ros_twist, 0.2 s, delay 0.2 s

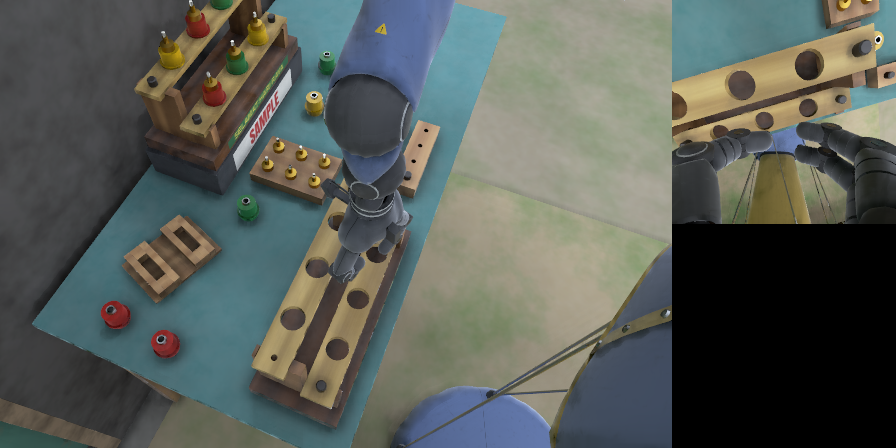R 493 45 204, 0 -7 -100, 2 -100 7, 26, tips 0 -25 159, 15 23 160, -15 24 161. Base. Camera 289 363 944, 33 -38 -86, -73 -68 2

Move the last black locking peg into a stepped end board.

twist: {linear: {x: 0.081, y: -0.201, z: -0.004}, angular: {x: 0.06, y: -0.02, z: -0.35}}
gripper: {position: 0.026}
thumb: {thumb_x: 0.000, thumb_y: 0.000, thumb_z: 0.000}
index: {index_x: 0.000, index_y: 0.000, index_z: 0.000}
middle: {middle_x: 0.000, middle_y: 0.000, middle_z: 0.000}
cmd_vel: {linear: {x: 0.000, y: 0.000}, angular: {z: 0.00}}
